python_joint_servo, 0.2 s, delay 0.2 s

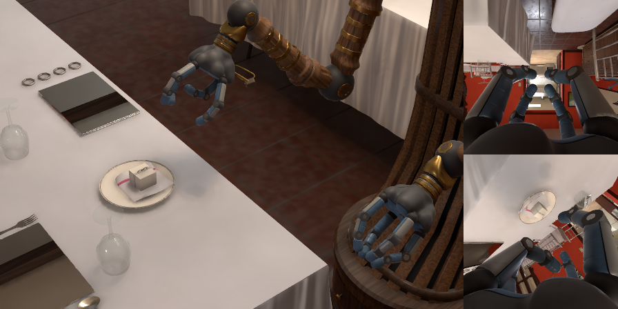R joints 8 12 4 128 10 -97 -10, 703 -312 945, 69 5 -72, 72 5 69, 30, tips 0 35 122, 60 0 179, 0 84 179, -59 0 179. L joints 63 92 -136 132 -13 -66 71, 653 312 884, 87 1 -50, -36 70 -61, 30, tips 0 25 179, 25 0 178, 0 -25 179, -25 0 178. Torso joints 315. Camera 1600 1093 2076, -47 -64 -61, -80 60 -1
right.servo_j([0.142, 0.209, 0.063, 2.226, 0.180, -1.684, -0.183])
right.gripper.move(0.030)
right.move_thumb(0.000, 0.035, 0.122)
right.move_index(0.060, 0.000, 0.179)
right.move_middle(0.000, 0.084, 0.179)
right.move_ring(-0.059, 0.000, 0.179)
left.servo_j([1.098, 1.601, -2.379, 2.308, -0.224, -1.153, 1.246])
left.gripper.move(0.030)
left.move_thumb(0.000, 0.025, 0.179)
left.move_index(0.025, 0.000, 0.178)
left.move_middle(0.000, -0.025, 0.179)
left.move_ring(-0.025, 0.000, 0.178)
torso.move(0.315)

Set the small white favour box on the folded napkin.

finish()
